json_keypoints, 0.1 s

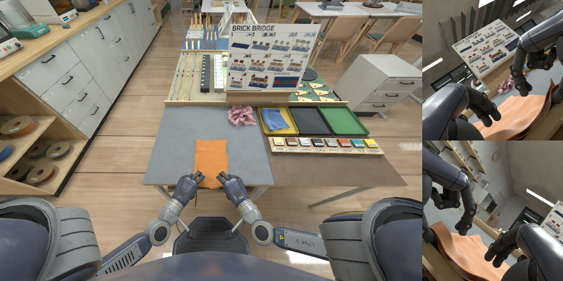R 315 -46 34, 60 33 -73, 64 35 68, 33, tips 15 21 124, 23 70 126, 6 69 125, -10 40 66, -22 40 59. L 316 51 36, 60 -33 -73, -64 35 -68, 35, tips 15 -19 125, 24 -69 126, 6 -69 125, -10 -40 66, -21 -39 60. Base. Head 0 54. Camera 104 0 644, 58 0 -81, 0 -100 0
{"right": {"points": [243.7, -85.9, 121.7, 298.2, -55.6, 15.9, 332.4, -37.2, 52.0], "thumb": [15.4, 21.2, 124.1], "index": [23.4, 69.7, 125.7], "middle": [6.3, 68.7, 125.3], "ring": [-10.0, 39.9, 65.8], "little": [-21.6, 39.6, 59.1]}, "left": {"points": [245.0, 90.5, 124.0, 298.7, 60.9, 17.3, 334.1, 41.6, 54.6], "thumb": [15.5, -19.2, 124.6], "index": [23.9, -69.2, 125.6], "middle": [5.9, -69.2, 125.1], "ring": [-9.7, -39.9, 66.3], "little": [-21.1, -39.0, 59.8]}, "base": [0.0, 0.0, 0.000], "head": [0.001, 0.949]}

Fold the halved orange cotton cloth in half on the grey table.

{"right": {"points": [240.9, -87.4, 120.4, 298.3, -55.5, 17.5, 326.9, -40.0, 47.9], "thumb": [15.4, 25.1, 124.1], "index": [23.4, 63.7, 125.7], "middle": [6.3, 63.7, 125.3], "ring": [-10.0, 39.8, 65.8], "little": [-21.3, 39.6, 58.5]}, "left": {"points": [242.4, 91.4, 122.1, 299.1, 60.1, 18.6, 328.4, 44.1, 49.5], "thumb": [15.5, -24.2, 124.6], "index": [23.9, -63.1, 125.6], "middle": [5.9, -64.2, 125.1], "ring": [-9.8, -39.9, 66.4], "little": [-21.0, -39.0, 59.9]}, "base": [0.0, -0.1, 0.000]}
